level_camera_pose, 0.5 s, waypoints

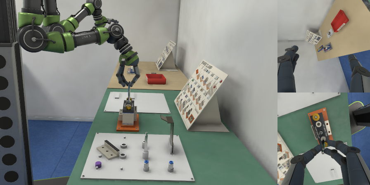R -37 294 1149, 1 100 1, -98 0 18, 8, tips 0 -12 145, 12 19 146, -12 7 146. L -182 93 1804, 55 50 67, -32 87 -38, 126, tips 0 75 145, 12 -74 147, -12 -74 147. Base. Camera 1282, 1 28 96, 100 -4 0
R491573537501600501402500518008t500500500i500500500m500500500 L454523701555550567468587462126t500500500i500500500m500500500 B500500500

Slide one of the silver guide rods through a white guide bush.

R491578537501600501402500518000t500505498m500492496 L454523701555549567468587462126
